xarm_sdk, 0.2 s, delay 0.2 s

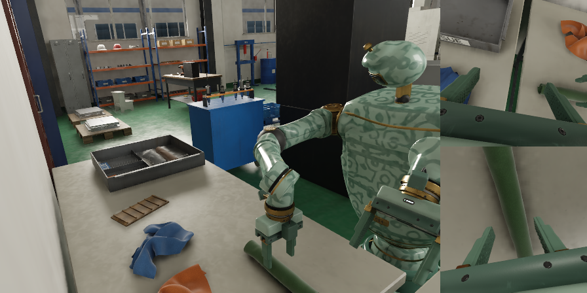R 596 -1 68, 0 0 -100, -100 0 0, 64. L 552 225 195, 67 0 -75, 0 -100 0, 105. Base. Camera 1004 447 570, -47 -82 -32, -85 52 -7
right.set_servo_cartesian([596.5, -0.7, 68.0, 180.0, -0.1, -89.9])
right.set_gripper_position(496)
left.set_servo_cartesian([552.0, 225.2, 195.3, 180.0, -41.8, 0.2])
left.set_gripper_position(808)
base.move(0.0, 0.0, 0.0)

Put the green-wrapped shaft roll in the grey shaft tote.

right.set_servo_cartesian([594.9, -0.3, 33.7, 180.1, 0.0, -89.9])
left.set_servo_cartesian([551.9, 225.2, 195.4, 180.0, -41.8, 0.2])
